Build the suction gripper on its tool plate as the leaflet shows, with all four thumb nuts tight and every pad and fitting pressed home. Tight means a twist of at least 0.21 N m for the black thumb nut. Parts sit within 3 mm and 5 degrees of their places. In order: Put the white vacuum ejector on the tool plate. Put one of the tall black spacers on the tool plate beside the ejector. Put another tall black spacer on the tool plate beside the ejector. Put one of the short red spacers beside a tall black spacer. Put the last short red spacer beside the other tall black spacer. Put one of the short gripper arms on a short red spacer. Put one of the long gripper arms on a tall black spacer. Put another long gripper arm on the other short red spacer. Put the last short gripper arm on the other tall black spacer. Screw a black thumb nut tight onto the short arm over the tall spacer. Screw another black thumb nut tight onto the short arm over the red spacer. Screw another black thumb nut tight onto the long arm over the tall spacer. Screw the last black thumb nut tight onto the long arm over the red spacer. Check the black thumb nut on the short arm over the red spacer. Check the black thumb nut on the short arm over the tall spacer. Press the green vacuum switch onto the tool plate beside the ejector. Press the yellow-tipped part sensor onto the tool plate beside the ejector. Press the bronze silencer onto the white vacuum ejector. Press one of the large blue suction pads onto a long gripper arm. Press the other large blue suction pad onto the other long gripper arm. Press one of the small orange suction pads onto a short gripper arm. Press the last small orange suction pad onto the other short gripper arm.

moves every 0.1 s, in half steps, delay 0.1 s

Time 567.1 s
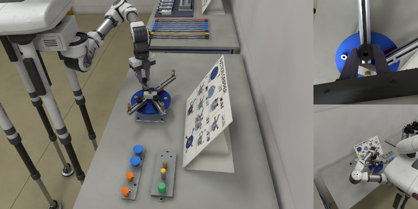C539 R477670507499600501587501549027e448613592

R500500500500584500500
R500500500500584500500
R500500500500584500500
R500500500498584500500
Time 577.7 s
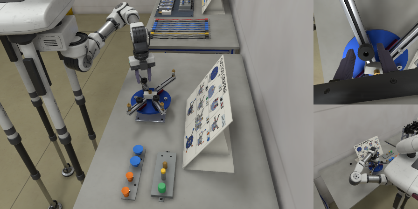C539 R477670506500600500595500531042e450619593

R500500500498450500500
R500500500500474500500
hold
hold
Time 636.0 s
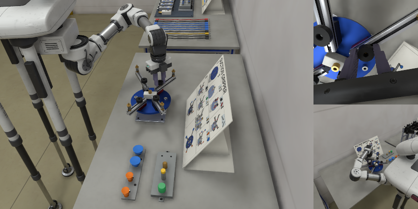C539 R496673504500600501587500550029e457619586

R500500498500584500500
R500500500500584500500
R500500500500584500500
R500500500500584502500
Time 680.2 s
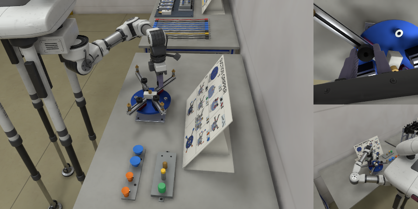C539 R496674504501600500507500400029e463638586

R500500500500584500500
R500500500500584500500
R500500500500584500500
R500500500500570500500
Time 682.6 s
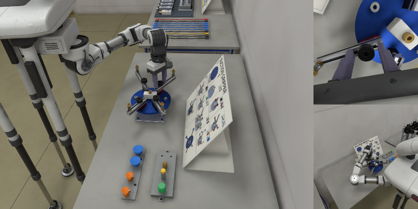C539 R496674504501600499429500429045e465643585

hold
hold
hold
hold
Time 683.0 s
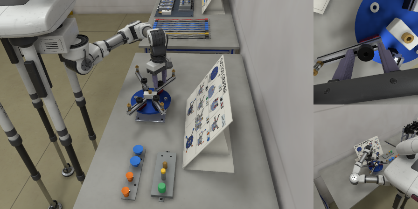C539 R496674504501600500429500429045e464640585

hold
hold
R500500498500458500500e477426506
R500500498500416500500e465390507
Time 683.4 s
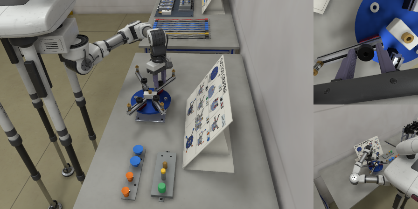C539 R496674504501600499431500428038e464640585

R499498502500394500500
R500500500500392500500
R502502500500394502500e491474498
R502500500500394500500
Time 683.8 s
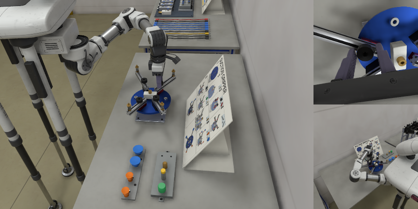C539 R496674504500600501507501400038e459622586

R498500500500394500500
R498500500500394500500e487472499
R500500500500394500500e497496503
R500500502500392500500
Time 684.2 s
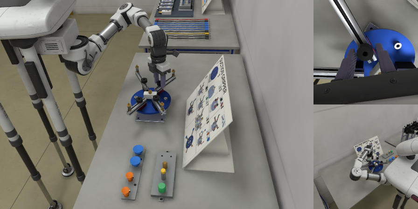C539 R496674504500600501567501426038e457617585

R500500500500392500500e496492501
R500498500500394500500e505512503
R500500498500394498500e505510503
R500502500500394500500e500504502
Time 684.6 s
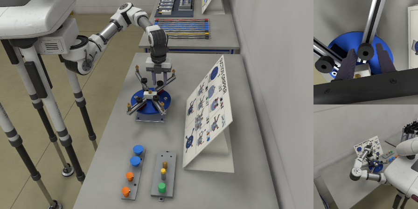C539 R496673504499600501600501493038e457617585

R500500500500394500500e498498500
R500498500500394500500e496496501
R500498500500394500500e500500502
R498500500500394500500e500502502
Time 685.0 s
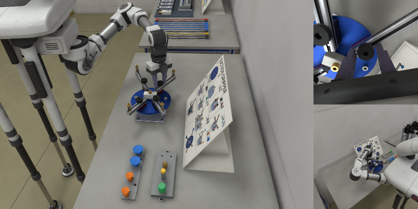C539 R496673504499600500571500570038e457617585

R500502500500394500500e502508501
R500502500500392500500e496496499
R500500500500392500500e500504502
R500498502500400500500e498500500
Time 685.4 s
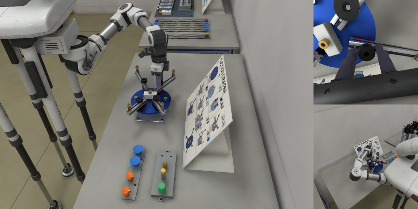C539 R496674504499600500512501599038e457618585

R500500500500436500500
hold
R500500500
R500500500500500500462
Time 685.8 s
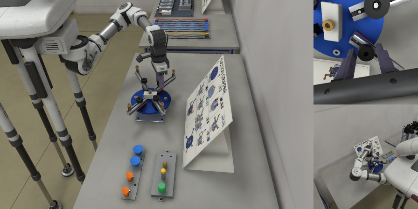C539 R496674504500600499474500597038e456617585

hold
R500500500
hold
hold
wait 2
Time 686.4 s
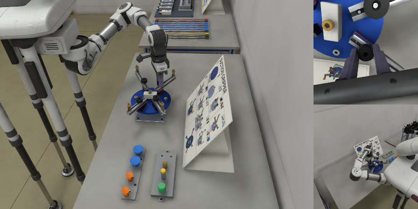C539 R496673504500600499474500597028e456617585

hold
R500500500500522500500
R500500500500546500500
R500500498500556500500
R500500498500556500500
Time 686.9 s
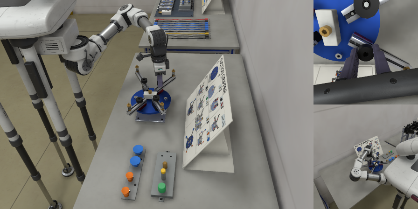C539 R496674504499600500494500600028e457619586

R501498498500556500500
R501498498500556500500
R501500498500556500500
R501500498500556500500
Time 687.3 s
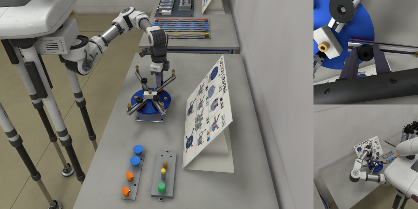C539 R496674504499600500538500593028e459624586

R501498498500556500500
R501498498498556499500
R501498498498556499500
R501498498500556500500
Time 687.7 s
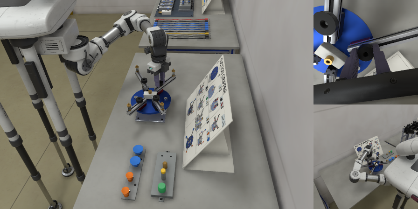C539 R496674504499600500567500574027e460627586

R501500498500558500500
R501500498500556500500e498492500
R501500498498556500500
R501500498498556500500
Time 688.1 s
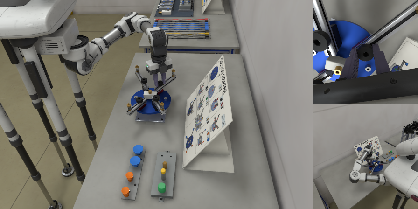C539 R496674504499600501591500542027e461629586

R502500500498556500500
R502500500498556500500e498494500
R501500498500556500500e492478500
R500500498500556500500
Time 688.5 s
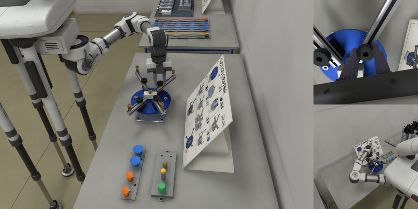C539 R496674504500600501600500498027e461628586

R500500498500556500500
R500500498500556500500
R500500498500556500500e504504499
R500500498500556500500e496482501
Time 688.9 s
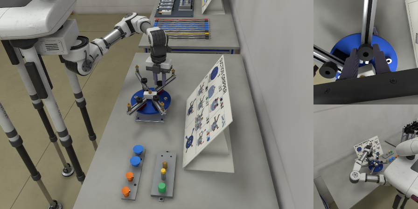C539 R496674504500600501593500464027e461630586

R500500498500556500500
R500500498500556500500
R500500498500556500500
R500500498500556500500e504508499
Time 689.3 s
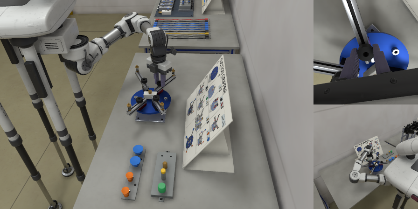C539 R496674504500600501572500430027e461629586

R500500498500558500500e496484499
R500500498500558500500e494480500
R500500498500556500500
R500500498500556500500
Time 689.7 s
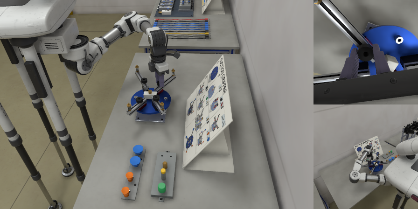C539 R496674504501600501538500407027e461628586

R500500498500556500500
R500500498500556500500e500496498
R500500498500556500500e494480500
R500500498500556500500
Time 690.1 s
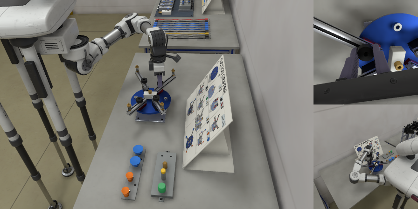C539 R496674504501600500499500400027e461630586

R500500498500556500500
R500500498500556500500
R500500498500556500500
R500500498500552500500
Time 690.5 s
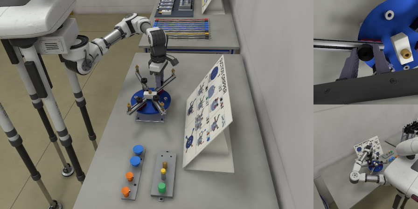C539 R496674504501600500460500408027e461631586

R500500498500534500500
hold
hold
hold
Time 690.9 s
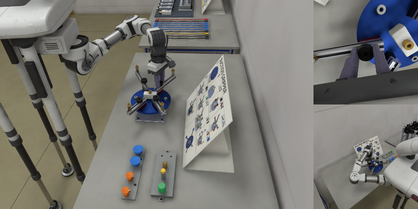C539 R496674504501600500443500418027e462633586

R500500498500500500514
R500500498500500500510
hold
hold
R500500500500478500500e488460501
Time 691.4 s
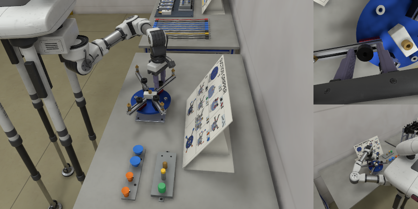C539 R496674504501600500442500418041e462633586

R500500502500438500500e478436502
R500498502500408500500
R500500500500400500500
R500500500500398500500e491478498
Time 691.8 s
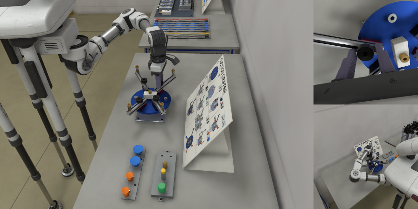C539 R496674504501600500485500401037e459624586

R500500502500398500500
R500500500498398500500
R500498500500398500500e489470497
R500500500500398500500e498492499
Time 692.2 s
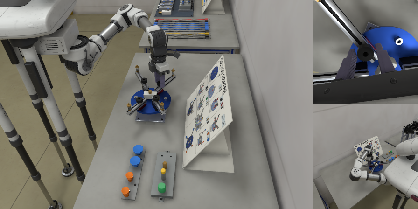C539 R496674504500600500554500416037e457619585

R500500500500398500500e504508501
R500502500500398500500
R500500500500398500500e502506501
R500500500500398500500
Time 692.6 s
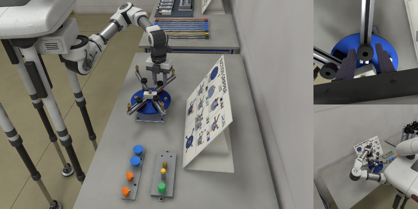C539 R496674504500600501596501474037e457617585

R500500500500398500500e503510503
R500500500500398500500e500502502
R500500498500398500500e496494501
R500500500500398500500e498498500
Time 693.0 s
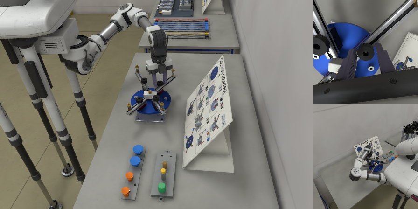C539 R496674504499600500585501553037e457617585

R500500500500398500500e498496500
R500500500500398500500e500504502
R498500500500398500500e498500500
R500500500500398500500e498502500
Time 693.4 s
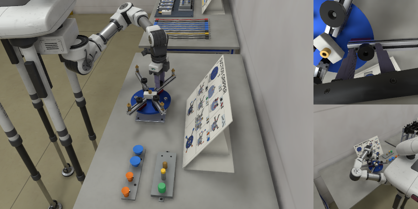C539 R496674504499600500537501593037e457617585

R500500502500398500500e500500500
R500500500500420500500
R500500500500460500500
hold
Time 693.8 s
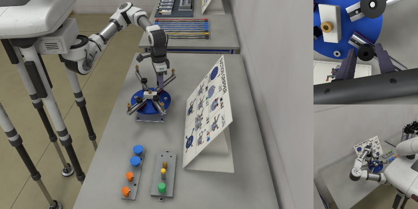C539 R496674504499600499476501597037e456617586

R500500500500498500500
R500500500500500500463
hold
hold
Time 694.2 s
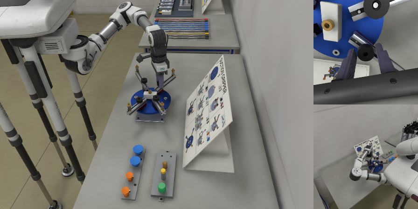C539 R496674504499600499474501597037e456616585

hold
hold
hold
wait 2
R500500498500516500500
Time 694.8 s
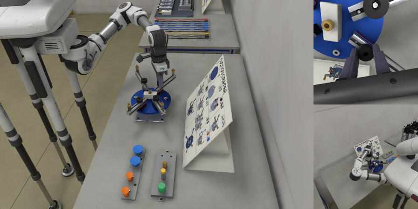C539 R496674504499600499474500597027e456616585

R501500498500530500500e509518502
R501500498500538500500
R501500498500538500500
R501500498500540500500
